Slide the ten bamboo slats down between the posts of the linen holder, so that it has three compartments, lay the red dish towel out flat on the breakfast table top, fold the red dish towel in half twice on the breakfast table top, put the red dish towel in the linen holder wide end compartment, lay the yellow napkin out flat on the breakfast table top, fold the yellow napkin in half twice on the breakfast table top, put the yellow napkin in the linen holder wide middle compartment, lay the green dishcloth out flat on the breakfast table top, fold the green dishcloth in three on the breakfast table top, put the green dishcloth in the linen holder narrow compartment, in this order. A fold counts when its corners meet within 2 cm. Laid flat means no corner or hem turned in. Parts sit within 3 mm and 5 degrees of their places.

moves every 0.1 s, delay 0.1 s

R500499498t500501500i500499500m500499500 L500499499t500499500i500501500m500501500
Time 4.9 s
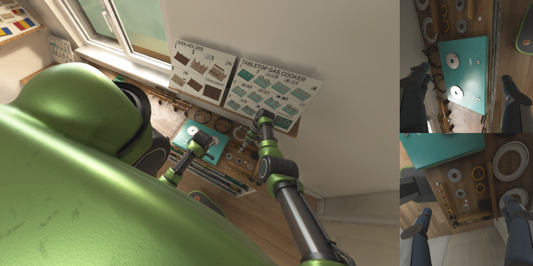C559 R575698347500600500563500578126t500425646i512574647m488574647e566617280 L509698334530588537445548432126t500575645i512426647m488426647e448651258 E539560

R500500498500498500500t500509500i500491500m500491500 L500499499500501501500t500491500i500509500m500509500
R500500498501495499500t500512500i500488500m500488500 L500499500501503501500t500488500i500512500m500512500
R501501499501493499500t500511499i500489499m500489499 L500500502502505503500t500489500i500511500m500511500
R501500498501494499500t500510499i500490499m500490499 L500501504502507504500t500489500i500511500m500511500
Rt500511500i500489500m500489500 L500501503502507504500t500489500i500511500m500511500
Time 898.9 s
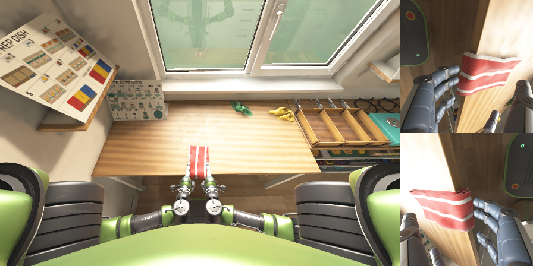C558 R508705297487587547492547412101t500403633i512521647m488521647e595644237 L485704297513587547491453588101t500597632i512479647m488479647e398642234 E500558

R498527500505497500500 L499529501505503500500
R498526501505497500500 L499528502505503500500
R498523504505498501500 L498525504505502500500
R499519507 L499521506
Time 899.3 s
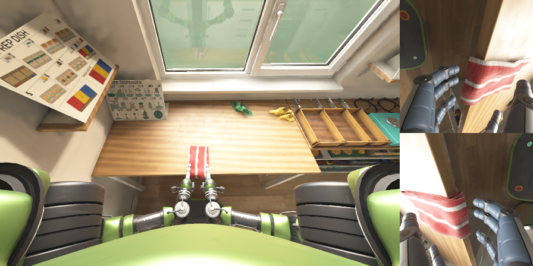C558 R507713298486585551494551414101t500403633i512521647m488521647e593645238 L485713297514585551494449586101t500597632i512479647m488479647e400643235 E500558

R499515511 L499515509
R500510514502500500500 L499510512502500500500
R500505515 L499506514
R501501516 L499503515
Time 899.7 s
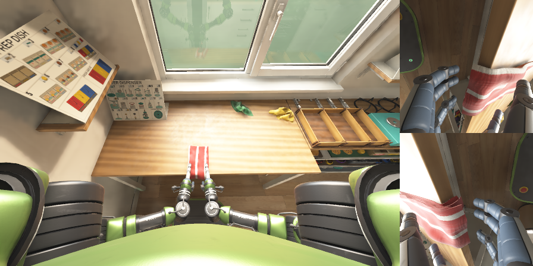C558 R507718301485583554494553416101t500403633i512521647m488521647e591647237 L484718300515583554495447584101t500597632i512479647m488479647e402644233 E500558

R500499516 L499501516
R500498516 L500499517
R499498514 L500499515
R499499511 L500498513
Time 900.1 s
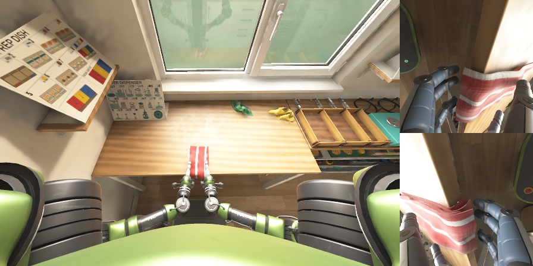C558 R507719306485583554494554416101t500403633i512521647m488521647e588647233 L484719305515583554495446584101t500597632i512479647m488479647e406645229 E500558

R499499507 L500499508
hold
hold
hold
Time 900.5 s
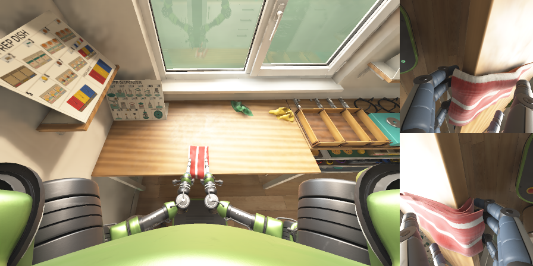C558 R507719309485583554494554416101t500403633i512521647m488521647e586648232 L484719309515583554495446584101t500597632i512479647m488479647e408646227 E500558

R500498500 L500498500
R499497500 L500497500
R498495499 L499494499
R497493498 L499493498
R498491497 L499491496
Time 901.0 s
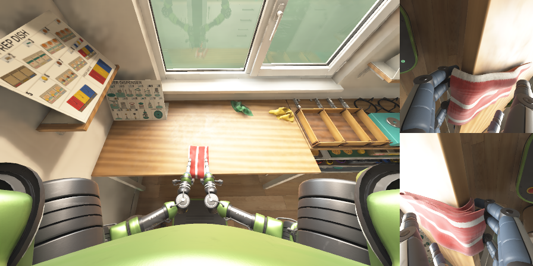C558 R506718309485583554494554416101t500403633i512521647m488522647e586648232 L484718309515583554495446584101t500597632i512479647m488479647e408645226 E500558

R499490495499500500500 L500491495499500499500
R500489494 L500490495
R500489494498499500500 L500489495498500500500
R500488495498499500500 L500488496
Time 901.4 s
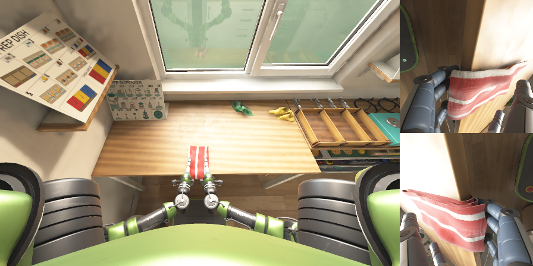C558 R506715308485583554494554416101t500403633i512521647m488522647e588647232 L484715307515583554494446584101t500597632i512479647m488478647e406645226 E500558

R500487496498499500500 L501488496498500500500
R500489497 L501489497
R500491498499500500500 L501491498498500500500
L500494499
